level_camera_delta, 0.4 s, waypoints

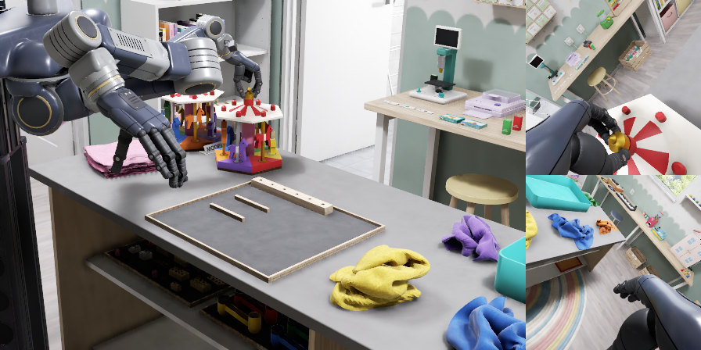R -175 430 1149, 2 100 0, 93 -2 -37, 96, tips 15 -12 123, 21 106 124, 4 106 125, -13 107 122, -28 104 102. L -37 590 2278, 0 100 1, -90 0 -43, 19, tips 22 -32 124, 23 -69 125, 4 -62 124, -10 -41 57, -21 -41 52. Base. Camera 816, 1 35 94, 100 -2 0

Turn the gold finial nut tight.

R501501499500500500500t500500500 L502499498500507500485t492468485i498521493m501508496r500498499l500499499 B500500500
